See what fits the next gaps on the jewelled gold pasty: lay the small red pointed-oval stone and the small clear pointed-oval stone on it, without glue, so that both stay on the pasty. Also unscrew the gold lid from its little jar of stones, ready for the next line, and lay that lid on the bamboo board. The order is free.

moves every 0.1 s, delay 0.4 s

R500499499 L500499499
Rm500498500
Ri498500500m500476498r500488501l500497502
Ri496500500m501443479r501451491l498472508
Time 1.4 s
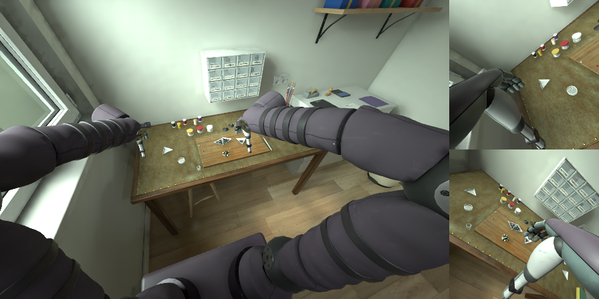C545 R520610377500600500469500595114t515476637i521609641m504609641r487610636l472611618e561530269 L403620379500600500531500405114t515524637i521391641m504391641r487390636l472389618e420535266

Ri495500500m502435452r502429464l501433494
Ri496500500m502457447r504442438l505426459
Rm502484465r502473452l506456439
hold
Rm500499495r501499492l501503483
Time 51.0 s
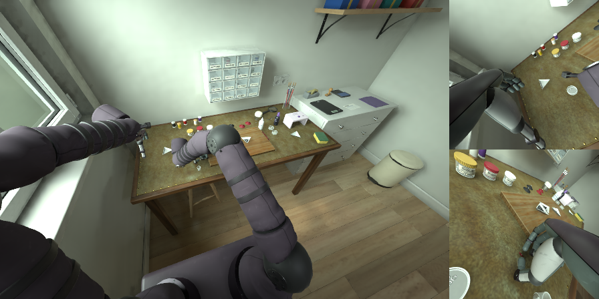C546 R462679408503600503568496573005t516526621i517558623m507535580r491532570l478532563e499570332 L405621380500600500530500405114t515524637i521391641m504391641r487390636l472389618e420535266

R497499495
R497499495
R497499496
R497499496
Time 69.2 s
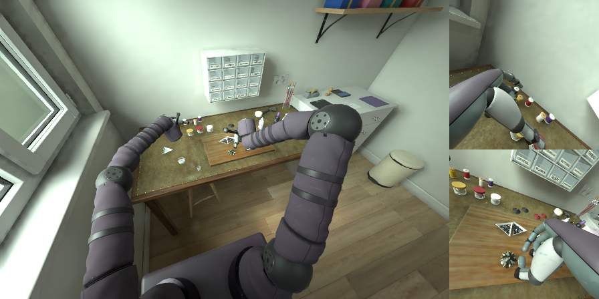C545 R514654416483599502512500599001t517529621i517555623m506535579r491532570l478532562e561548320 L428640461537542583591500459082t515525637i515391641m507465580r491468570l478468562e411601317

L500498498
L500497497
hold
hold
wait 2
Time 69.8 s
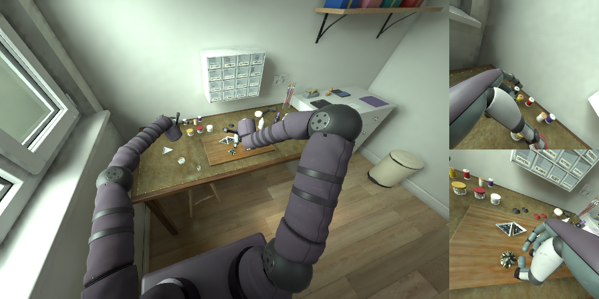C545 R514654416483599502512500599001t517529621i517555623m506535579r491532570l478532562e560548320 L428640461537543582591500459082t515525637i515391641m507465580r491468570l478468562e411601317

hold
L500502498
R500498499e496503498 L500505498e501509501
Re496506495 L500511499e501514501
Re496510492 L500515499e501519501
Re497513491 L499518499e501522501
Re497515490 L500521499e501524500
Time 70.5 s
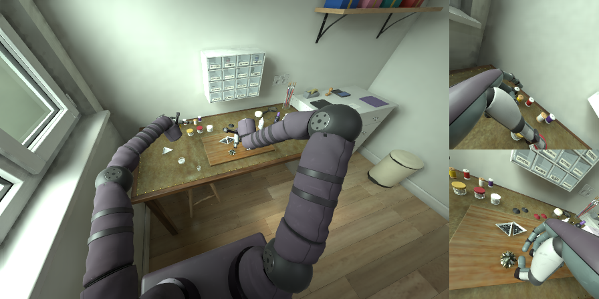C545 R514654416483599502512500599001t517529621i517555623m506535579r491532570l478532562e560548320 L428640460537543582591500459082t515525637i515391641m507465580r491468570l478468562e410601317

Re498517489 L499523498e501527500
Re498519489 L500525498e501528501
R499499498e499521489 L500526498e501529501
Re500521490 L500526499e501530501
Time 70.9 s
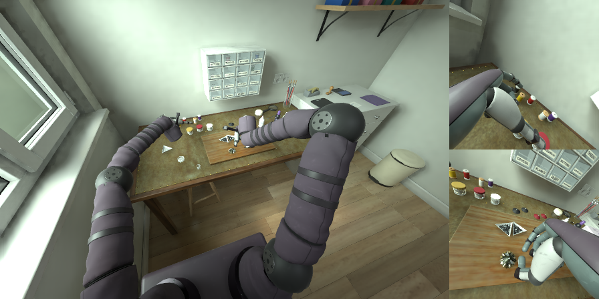C545 R516654415483599502512500599001t517529621i517555623m506535579r491532570l478532562e562552315 L431646459537543582591500459082t515525637i515391641m507465580r491468570l478468562e413607315

Re500521491 L500526499e501529501
R500499499e500520492 L500524499e501527501
Re500519494 L499522499e501524501
Re500517495 L499518499e501520501
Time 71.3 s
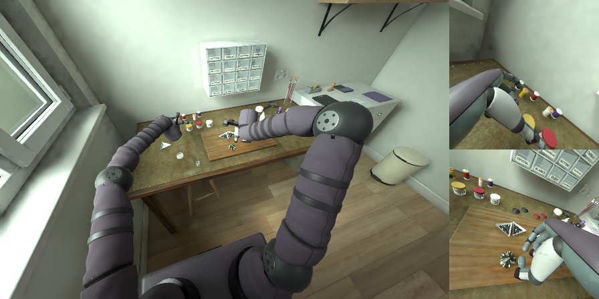C545 R517644413483598502512500599001t517529621i517555623m506535579r491532570l478532562e562548310 L431644457537543583591500459082t515525637i515391641m507465580r491468570l478468562e414606314

L500514499e502516501
R500500499 L500509498e501511501
R500500499 Le501506501
hold
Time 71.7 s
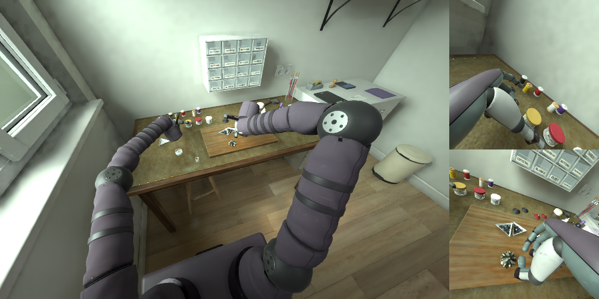C546 R512639415483599502512500599001t517529621i517555623m506535579r491532570l478532562e558549309 L426647459537543583591500459082t515525637i515391641m507465580r491468570l478468562e409608315

L500500499
hold
hold
hold
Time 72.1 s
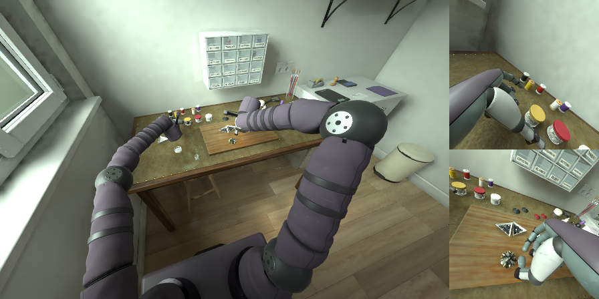C545 R517635416483599502511500599001t517529621i517555623m506535579r491532570l478532562e563546309 L431645459537543583591500460082t515525637i515391641m507465580r491468570l478468562e415606316

L500500500t500499500i500501500
L503503505t500489502i500512500
L506506511t500486502
L508508516t500485502i500511500
L509509519i500512500
L509509520i500512500
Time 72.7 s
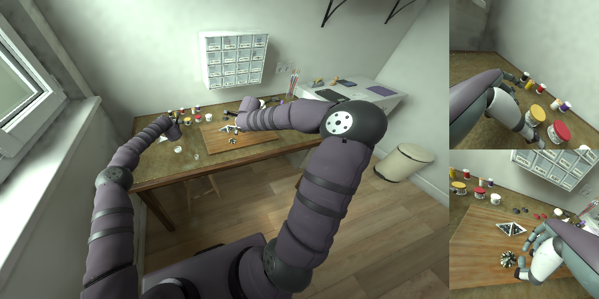C545 R517634416483599502511500599001t517529621i517555623m506535579r491532570l478532562e563546309 L431645460537543583591500460078t515522638i515395641m507465580r491468570l478468562e415606316

L509509519501500500500i500511500
L506507513t500496498i500505500
Lt500501500i500501500
Lt500492501i501510499m500500499r500500499l500500499
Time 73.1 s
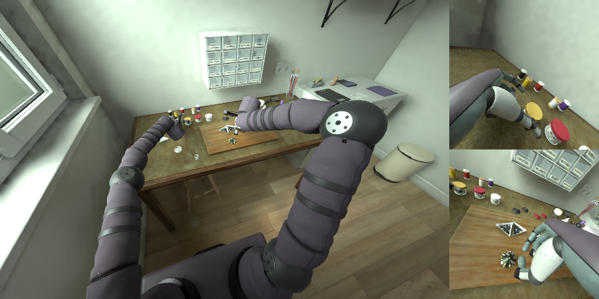C545 R517634416483599502511500599001t517529621i517555623m506535579r491532570l478532562e563546309 L434648466537543583591500459053t515506642i515412641m507465580r491468570l478468562e424612320

Lt500497500i500501500m500500501r500500501l500500501
L500500498t500499499m500500501r500500501l500500501
Lt500500499
Lt500498499
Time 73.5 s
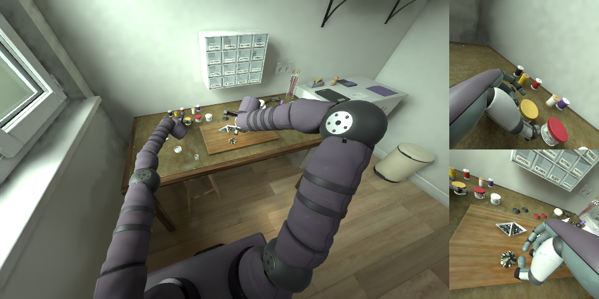C545 R517634416483599502511500599001t517529621i517555623m506535579r491532570l478532562e563546309 L436650469537542583591500459050t515505640i515417641m507465580r491468570l478468562e432617322

Lt500496500i500505500r500500499
Lt500495500
Li500505500
Li500505500
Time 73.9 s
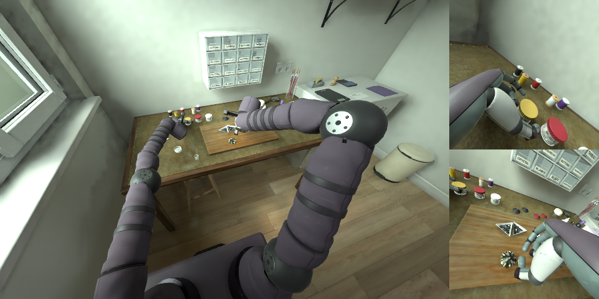C545 R517634416483599502511500599001t517529621i517555623m506535579r491532570l478532562e563546309 L436650469537542583591500459045t515501640i515418641m507465580r491468571l478468563e433618323

Lt500498500i500505500
Lt500498500i500505500
Lt500497500i500505500
Lt500496500i500505500
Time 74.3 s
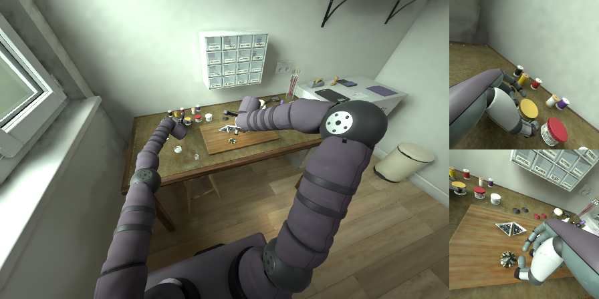C545 R517634416483599502511500599001t517529621i517555623m506535579r491532570l478532562e563546309 L436651469537542583591500459036t515496640i515424641m507465580r491468570l478468563e433618323

Lt500496500i500505500
Lt500496500i500505500
Lt500498500i500503499
Lt500492499i501509497m500500497r500500498l500500498
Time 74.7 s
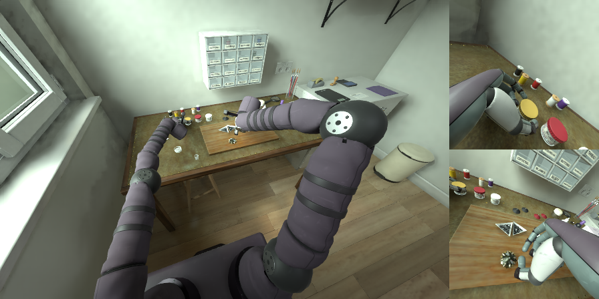C545 R517634416483599502511500599001t517529621i517555623m506535579r491532570l478532562e563546309 L436650469537542583591500459031t515493640i515430641m507465580r491468570l478468563e433618323

Lt501486498i502514495m500500496r500500496l500500497
Lt501484498i502515495m500500496
Lt501483498i502516495m500500496r500500496l500499497
Li501516495m500500496r500499496l500499497
Lm500500496l500499497
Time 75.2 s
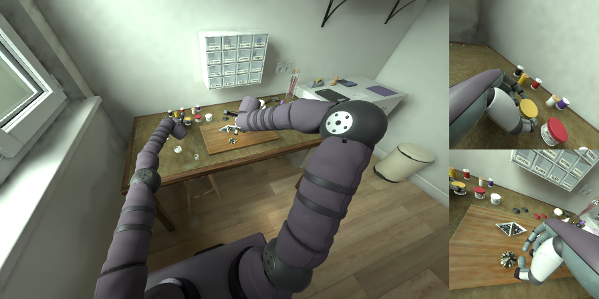C545 R517634416483599502511500599001t517529621i517555623m506535579r491532570l478532562e563546309 L436651469537542583591500459026t515490640i515434640m507465578r491468569l478468562e433618323

Lt501484498m500500496r500499497l500499497
Lm500500496r500499497l500499497
hold
Lm500499497r500499497l500499497
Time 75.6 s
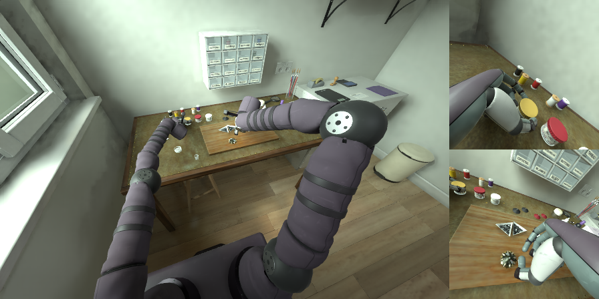C545 R517634416483599502511500599001t517529621i517555623m506535579r491532570l478532562e563546309 L436651469537542583591500459025t515490639i516434640m507464574r491467564l478467558e433618323

hold
Rt500496505i498506506 Lm500499498r500498498l500499498
Rt500482515i497522514
Rt500462518i496540517
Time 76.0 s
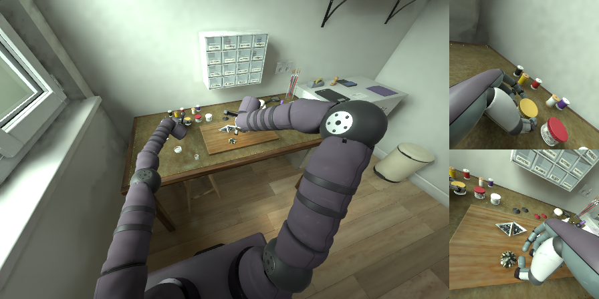C545 R517634416483599502511500599001t517529621i517555623m506535579r491532570l478532562e563546309 L436651469537542583591500459025t515490639i515434640m507464569r491466560l478466554e433618323

Rt501457510i500544510
Rt500467501
Rt498484497i502513499
Rt498494498
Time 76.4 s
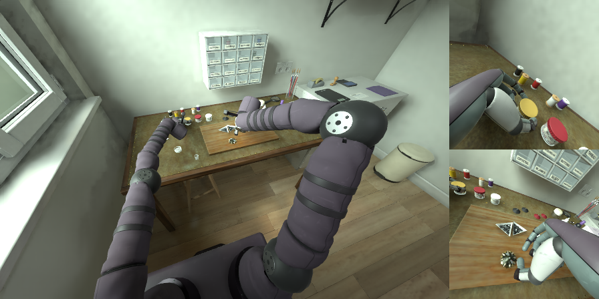C545 R517634416483599502511500599021t517517633i514571634m506535579r491532570l478532562e563546309 L436651469537542583591500459026t515490639i515434640m507463566r491464557l477465552e433618323

hold
hold
hold
R496497499500502499500t500516502i500489500 L500492496
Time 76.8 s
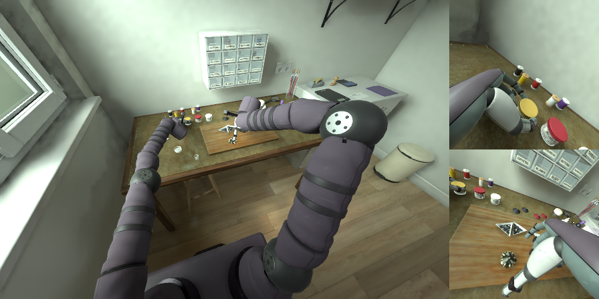C545 R517634416483599502511500599079t516477638i515608641m506535579r491532570l478532562e563546309 L436651469537542583591500459026t515490639i515434640m507463566r491464557l478465552e433618323

R492495499500505499500t500518502i500487500 L500484494
R487492499499507498500t500515501i500488500 L502473489500501500500
R484490499499510497500t500512500i500488500 L506468482500503500500
R482489499499510497500t500505500i500487500 L516473470500509500500
R482489499499511497500t500504500i500490500 L526483459500515500500e445469476
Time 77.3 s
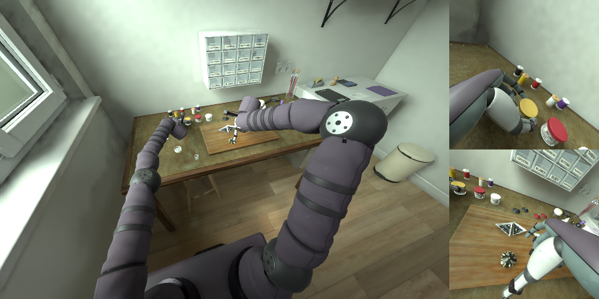C545 R517634416483599502512500599075t515480639i515606641m506535579r491532570l478532562e563546309 L436650469537542583591500459026t515490639i515434640m507463566r491464557l478465552e432617323

R481489499499511497500t500502500i500495500 L534493449500520500500
R481489499499511496500t500507500i500495500 L539498445500523500500
R481489499499511496500t500502500i500499500 L542499443499524500500
R481488500499512496500t500505500i500493499m500500499r500500499 L544499442499525500500
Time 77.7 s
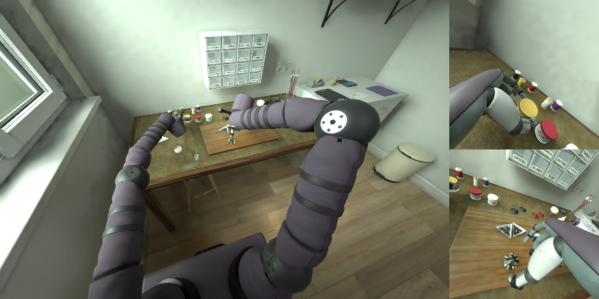C545 R512632416486599502522501597046t515499640i515586640m506535579r491532570l478532562e560546311 L439641464541542581589500455026t515490639i515434640m507463566r491464557l478465552e419606317

R481489500499512497500t500498500i500502500m500500501r500500501 L544500442499525500500e469484475
R481488500499512497500m500500501r500500501 L544500443499525499500e475484477
R481489499498511497500 L544500443500525499500e482481480
R481489499498511497500i500501500 L545500444500525499500e491476483
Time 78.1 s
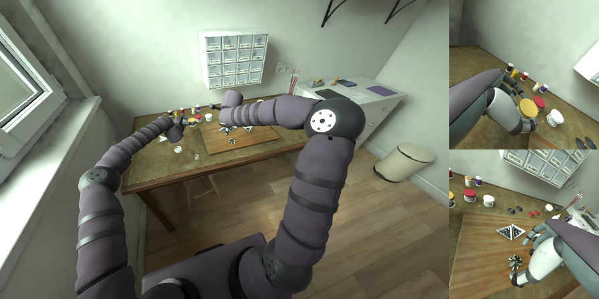C545 R507629416490599503534501594039t515503640i515581640m506535579r491532570l478532562e555547314 L452640447558542570577501436026t515490639i515434640m507463566r491464557l478465552e404598308

R481489499498511497500 L540503450500522500500
R481489500499512496500 L534508458500519500500
R481489500499512496500 L523512471500513500500
R481490500499512496500 L514514483
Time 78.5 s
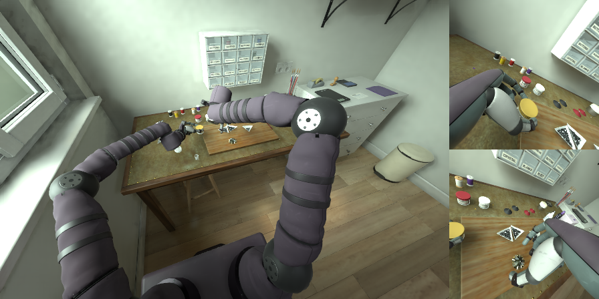C545 R501625416494600502546501589042t515502640i515583640m506535580r491532570l478532562e549549318 L466640429574542552558500418026t515490639i515434640m507463566r491464557l478465552e397593302

R484491499499510497500 L506512492
R487492499499508498500 L503510496
R492494499
hold
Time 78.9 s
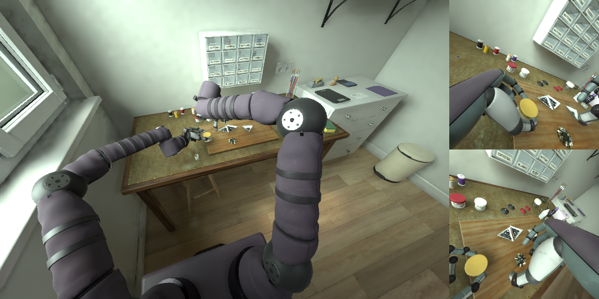C545 R496622416497600501556501583042t515502640i515582640m506535580r491532570l478532562e544550321 L476642417582542538542500409026t515490639i515434640m507463566r491464557l478465552e396590300

hold
hold
hold
hold
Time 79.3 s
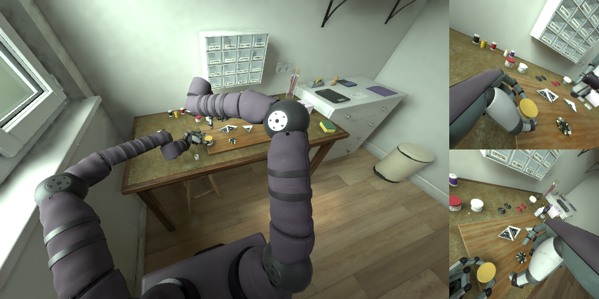C546 R491613413500600500564500577042t515502640i515582640m506535580r491532570l478532562e536546320 L477639412584542535539500408026t515490639i515434640m507463566r491464557l478465552e393587297

hold
hold
L501500500
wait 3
R497504499 Lt501487499i501513497
R493509498 Lt500495500i500505499
R489516498 L500501499t500501500i500499500
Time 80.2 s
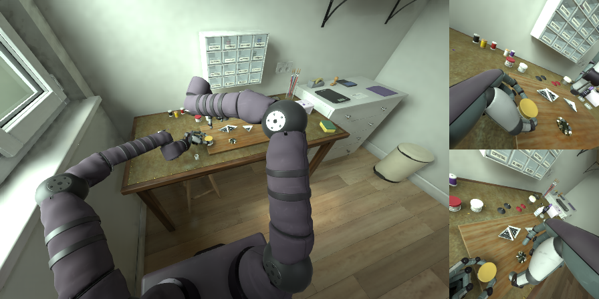C546 R490613413500600500565500576042t515502640i515582640m506535580r491532570l478532562e535546320 L477640412584542535539500408026t515490639i515434640m507463566r491464557l478465552e393587298

R486521498 L500503499t500503500i500497500
R484524497 L500506498t500504500i500495500
R483525497 L500509499t500505500i500491500m500501505r500502505l500502504
R483525497 L500509499t500502500m500502509r500504508l500502505
R483525497 L499509499t500498500m500502509r500503509l500501507
